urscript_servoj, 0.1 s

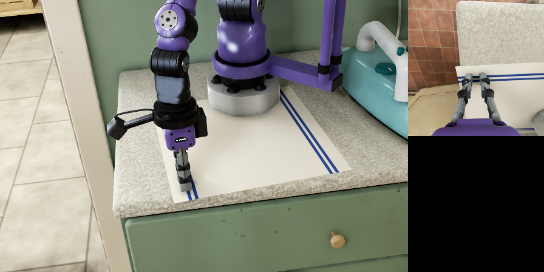R joints -15 25 117 0 38 55, 284 78 845, 0 1 -100, -64 -77 0, 14. Camera 733 515 1356, -62 -54 -57, -62 78 -6
servoj([-0.2623, 0.4444, 2.0346, -0.0076, 0.6650, 0.9640])
rq_move(211)

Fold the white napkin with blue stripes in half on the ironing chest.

servoj([-0.2012, 0.5075, 1.9372, -0.0023, 0.6962, 0.9514])
